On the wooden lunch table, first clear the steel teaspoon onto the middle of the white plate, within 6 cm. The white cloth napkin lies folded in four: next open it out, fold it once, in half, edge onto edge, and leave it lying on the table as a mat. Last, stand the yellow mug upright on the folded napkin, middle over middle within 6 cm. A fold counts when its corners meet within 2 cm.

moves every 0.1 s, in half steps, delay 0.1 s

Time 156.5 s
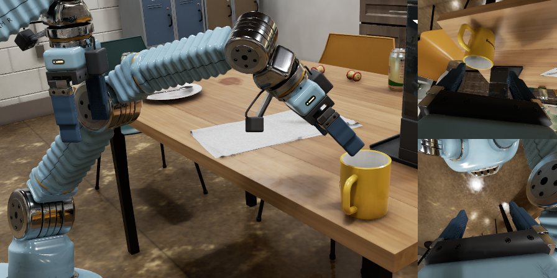C520 R445558438500600500522500597094e389539397 L548575448563577512481500598094e446558477

L524522485
L535536480
L536540483
L529538488
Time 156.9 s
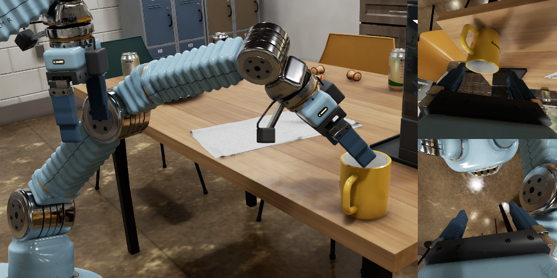C520 R445558438500600500522500597094e389539397 L553580445563577513481500598094e450563474

L523536494
L519534499
L517534502
L517536502
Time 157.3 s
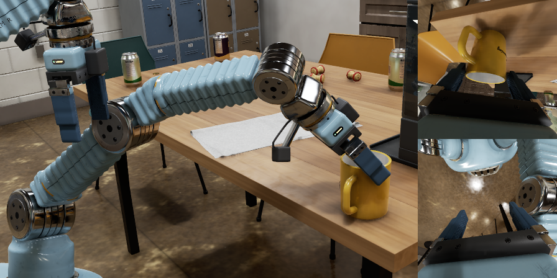C520 R445558438500600500522500597094e389539397 L558589444563577512481500598094e454567472

L516534504
L512526502
L505512503
hold
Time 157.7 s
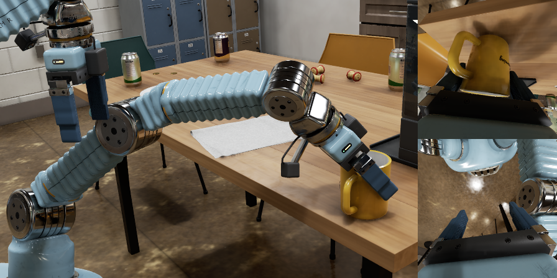C520 R445558438500600500522500597094e389539397 L561595444563577512481500598094e455568472

hold
hold
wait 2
L498496499500500500460
L498496499500500500460
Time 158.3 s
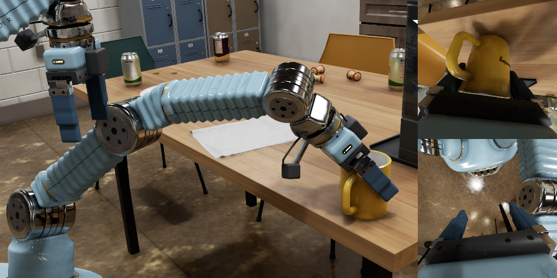C520 R445558438500600500522500597094e389539397 L561595444563577512481500598092e455568473

L497498501500500500460
L497496501500500500490
L497498501500500500490
L497496501500500500490
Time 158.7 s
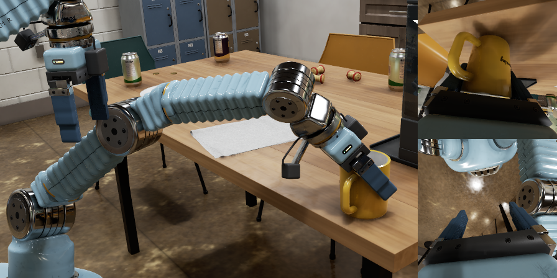C520 R445558438500600500522500597094e389539397 L561595444563577513481500598086e455569472

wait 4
L495486502
L492474503
L489464503
L487464504
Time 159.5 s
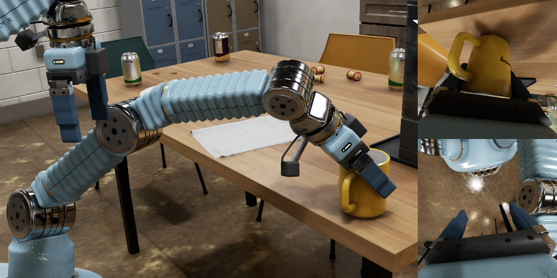C520 R445558438500600500522500597094e389539397 L561593445563577513481500598086e455569472

L487464504
L487466502
L492476503
hold
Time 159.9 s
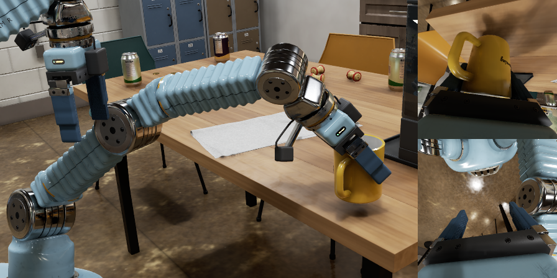C520 R445558438500600500522500597094e389539397 L559587445563577512481500598086e455568472

hold
hold
hold
L488492541498498499500
L478488581498496499500
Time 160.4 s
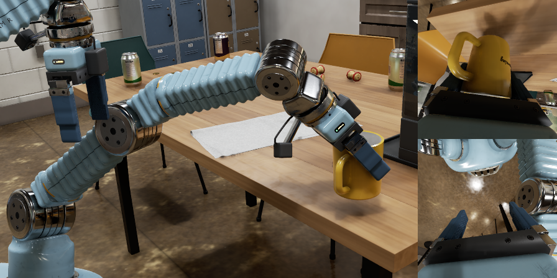C520 R445558438500600500522500597094e389539397 L559586446563577513481500598086e453566474

L469484610500496500500
L471488607500496500500
L473488608500494500500
L473486608500494500500
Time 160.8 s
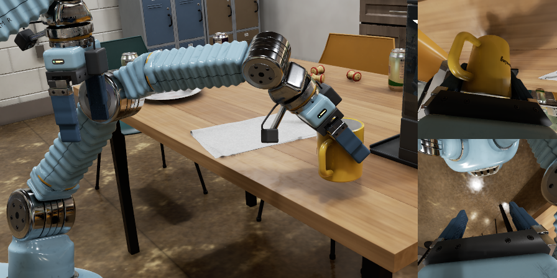C520 R445558438500600500522500597094e389539397 L554584466563576514478500598086e443553490

L473486608501494503500
L473488608501494503500
L473488608500494500500
L471490607
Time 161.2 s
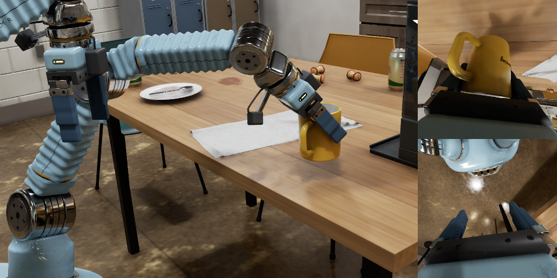C520 R445558439500600500522500597094e389539397 L550583484562577516475500597086e438549499

L472492605500496500500
L473492608500494500500
L475492604500494500500
L473494603500494500500
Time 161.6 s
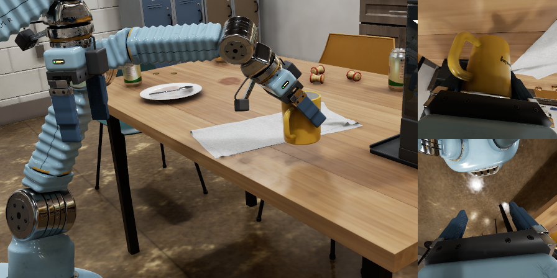C520 R445558439500600500522500597094e389539397 L545582506562577518472500596086e430546510

L472496605500494500500
L471496607500494500500
L472496605
L474496606502496501500
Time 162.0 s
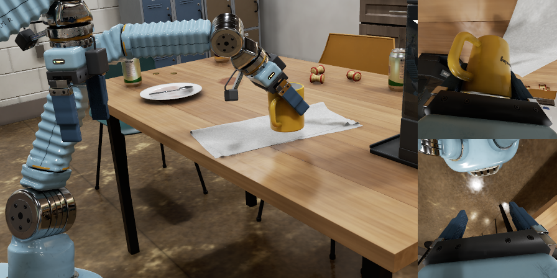C520 R445558439500600500522500597094e389539397 L540582527561577520468500595086e425545518

L475496604500494500500
L475500600500494500500
L477510578500496500500
L483524554
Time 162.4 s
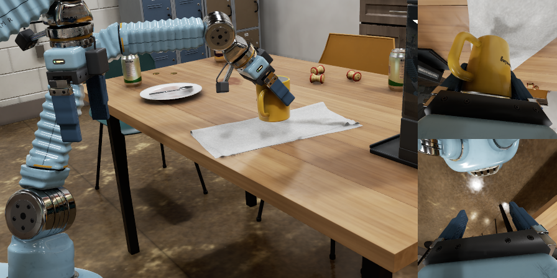C520 R445558439500600500522500597094e389539397 L535583550560577522465500594086e421546524

L492536525500498500500
L496540507
L496534498
L496524498
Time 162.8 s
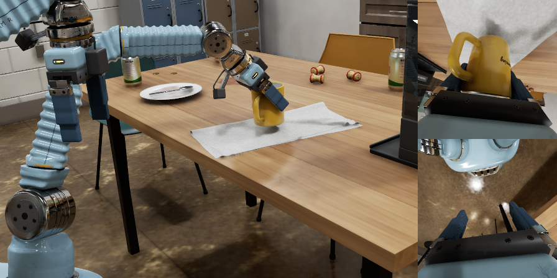C520 R445558439500600500522500597094e389539397 L534590555560577523464500593086e420546525

L496510498
hold
hold
hold
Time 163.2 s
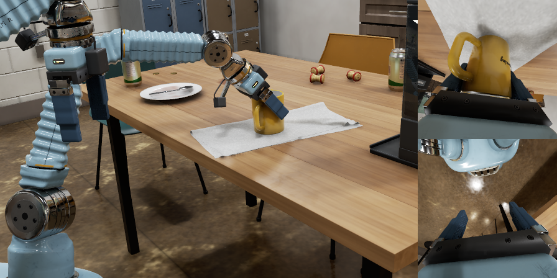C520 R445558439500600500522500597094e389539397 L534594555560577523464500593086e420546525

hold
hold
L497492496
hold
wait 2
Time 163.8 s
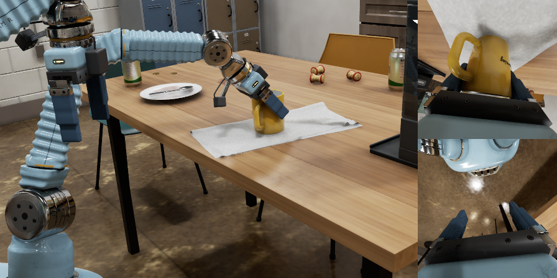C520 R445558439500600500522500597094e389539397 L534594554560577523464500593086e420546525

L499496497500500500510
hold
hold
hold
hold
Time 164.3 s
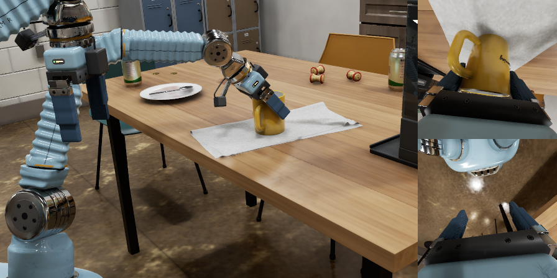C520 R445558439500600500522500597094e389539397 L534594554560577523464500593094e420546525

hold
L496494500
L490480497
L483462493
L480450490
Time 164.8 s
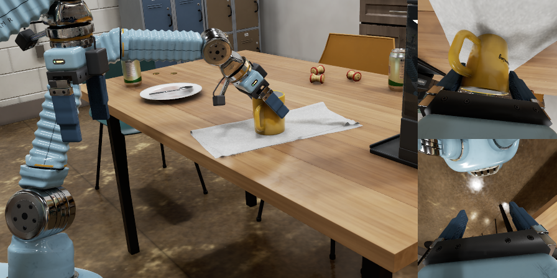C520 R445558439500600500522500597094e390539397 L533591554560577523464500593094e419545526

L479450489
L480446492
L477438492
L476430490
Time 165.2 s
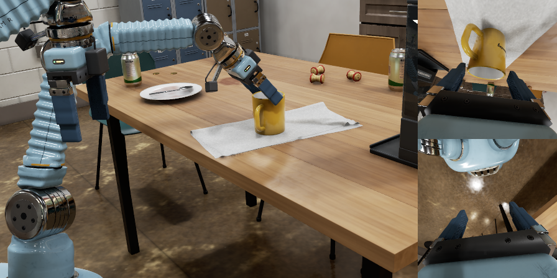C520 R445558439500600500522500597094e390539397 L529581552560577523464500593094e415544526

L474424489
L474420489
L476422490
L483448493
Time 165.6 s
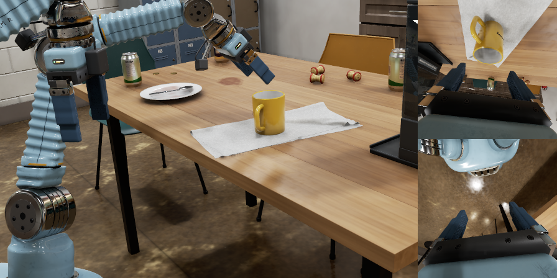C520 R445558439500600500522500597094e390539397 L524566550560577523464500593094e413544526

L493476496
hold
hold
hold
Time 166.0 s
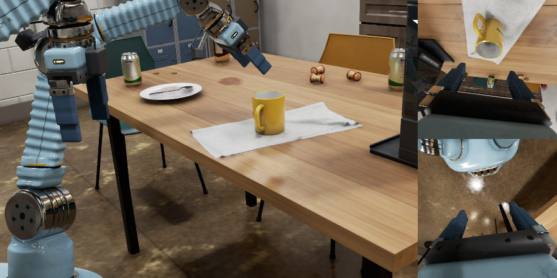C520 R445558439500600500522500597094e390539397 L523564550560577523464500593094e413544526

hold
hold
hold
hold
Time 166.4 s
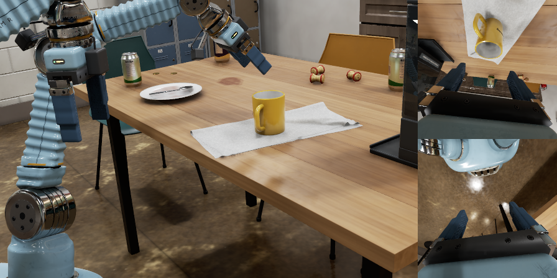C520 R445558439500600500522500597094e390539397 L523564550560577523464500593094e413544526

hold
hold
hold
hold
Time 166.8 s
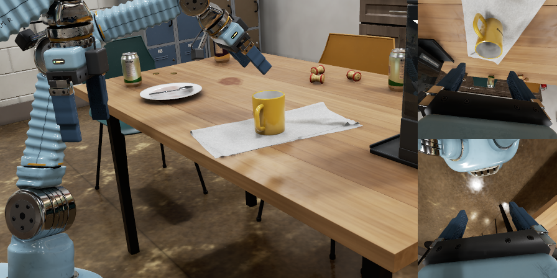C520 R445558439500600500522500597094e390539397 L523564550560577523464500593094e413544526

done
